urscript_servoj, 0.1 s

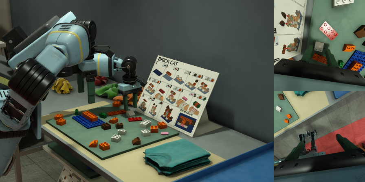R joints 27 125 46 120 -40 101 -129, 316 -294 1139, 0 0 -100, 0 -100 0, 110. L joints 123 24 -92 51 -89 89 -47, 680 247 858, 0 0 -100, -96 -27 0, 43. Torso joints 332. Base. Camera -59 -1663 1613, 36 88 -31, 92 -38 -1
servoj([0.4746, 2.1735, 0.8103, 2.0924, -0.6939, 1.7543, -2.2480]) # right
rq_move(0) # right
servoj([2.1469, 0.4203, -1.5999, 0.8922, -1.5449, 1.5605, -0.8243]) # left
rq_move(155) # left
set_torso([0.332])
set_base([0.000, 0.000, 0.0000])

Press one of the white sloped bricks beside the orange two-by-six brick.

servoj([2.1453, 0.4168, -1.5998, 0.8843, -1.5442, 1.5607, -0.8280]) # left
set_base([0.000, 0.000, -0.0001])
